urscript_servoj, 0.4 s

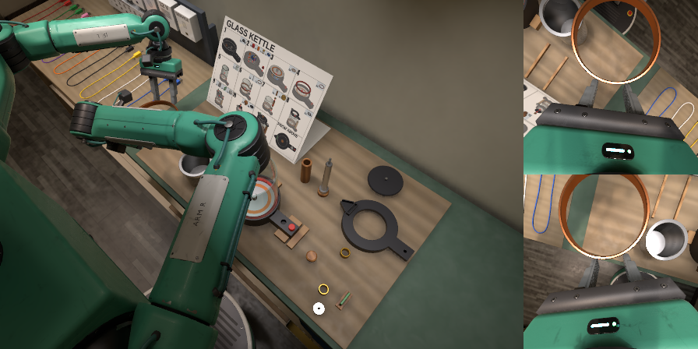R joints 90 -23 -100 90 -114 81 -85, 384 303 174, 37 15 -92, 39 -92 0, 46. L joints 85 60 -92 91 -73 96 57, 538 375 176, -37 -18 -91, -43 90 -1, 47. Torso joints 678. Base. Camera 217 -350 916, 35 37 -86, 65 -75 -6
servoj([1.5683, -0.4072, -1.7524, 1.5749, -1.9972, 1.4114, -1.4869]) # right
rq_move(148) # right
servoj([1.4760, 1.0454, -1.6135, 1.5968, -1.2701, 1.6696, 0.9967]) # left
rq_move(145) # left
set_torso([0.678])
set_base([0.000, 0.000, 0.0000])

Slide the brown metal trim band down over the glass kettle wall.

servoj([1.5733, -0.4056, -1.7636, 1.5704, -2.0130, 1.3939, -1.4895]) # right
rq_move(149) # right
servoj([1.4760, 1.0444, -1.6277, 1.6016, -1.2559, 1.6668, 0.9937]) # left
rq_move(147) # left
set_torso([0.716])
